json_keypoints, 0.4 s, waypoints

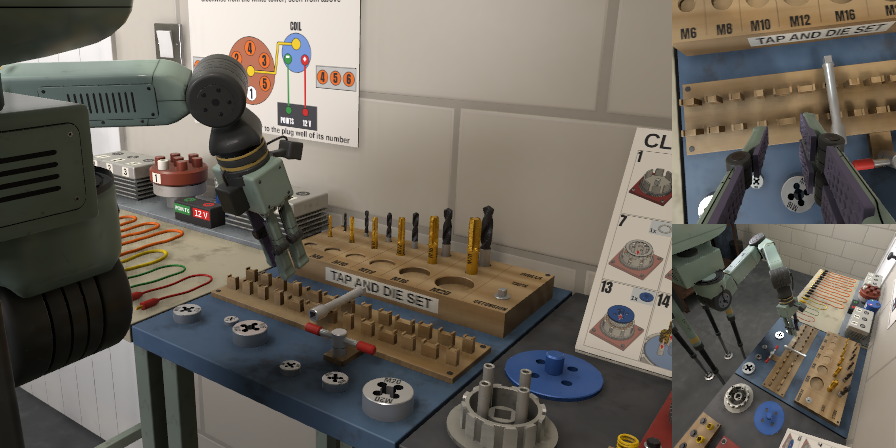R 606 82 93, 37 -4 -93, -12 -99 0, 29. Base. Camera -40 -521 416, 75 59 -30, 62 -78 1
{"arm": {"points": [561.5, 87.1, 203.9, 609.0, 106.6, 92.7, 603.4, 57.9, 92.5]}, "base": [0.0, 0.0, 0.000]}

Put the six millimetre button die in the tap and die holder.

{"arm": {"points": [548.7, 122.7, 186.5, 558.9, 146.5, 66.8, 553.1, 97.8, 66.7]}}
